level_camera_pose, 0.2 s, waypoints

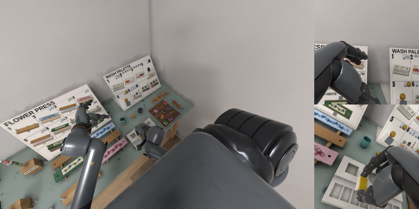R -104 665 261, -14 99 -4, -57 -5 82, 14, tips 16 24 124, 25 65 125, 6 45 64, -14 42 56. L -305 461 320, 24 65 73, 79 30 -53, 96, tips 17 13 122, 29 -106 123, 6 -107 125, -18 -107 121. Base. Camera 1535, 0 79 61, 100 0 0
R474666315486599496443495582014t500500500i500500500m500500500r500500500 L424615330524565573579530447096t500500500i500500500m500500500r500500500 B500500500

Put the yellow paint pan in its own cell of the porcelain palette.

R470670308485599497451495587000t502511498i499489497m500499500r500499500 L424616330 B501500500
